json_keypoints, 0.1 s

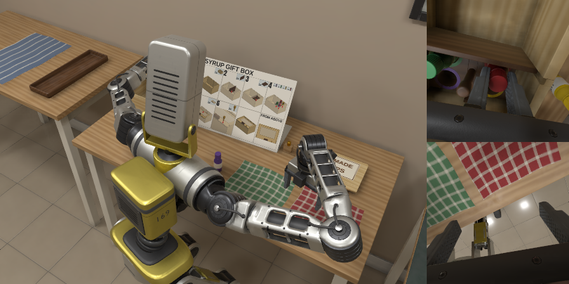R 320 -278 191, 0 0 -100, 0 -100 0, 110. L 452 557 89, 1 0 -100, 96 29 1, 22. Base. Camera -434 -689 1150, 50 54 -67, 73 -68 0
{"right": {"points": [319.5, -277.9, 310.8, 319.9, -213.1, 190.7, 319.7, -343.1, 190.9]}, "left": {"points": [451.8, 556.9, 209.4, 472.8, 562.8, 89.5, 432.1, 550.7, 89.3]}, "base": [0.0, 0.0, 0.000]}

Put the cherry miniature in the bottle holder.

{"right": {"points": [319.6, -277.4, 311.0, 320.0, -212.7, 190.9, 319.8, -342.7, 191.1]}, "left": {"points": [452.9, 556.9, 208.4, 480.1, 565.0, 88.3, 425.0, 548.6, 88.5]}}
